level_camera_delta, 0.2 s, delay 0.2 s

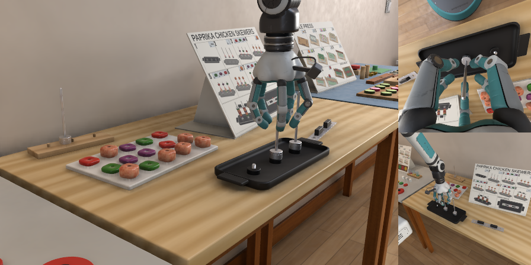R 169 234 875, 5 100 2, -93 4 35, 45, tips 0 -31 147, 29 -10 146, 18 25 146, -17 24 146, -29 -9 147. Base. Camera 334, 0 29 96, 100 0 0

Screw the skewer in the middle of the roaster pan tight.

R498524499510488466501t500500499i500500500m500500500r500500500l500500500 B500500500
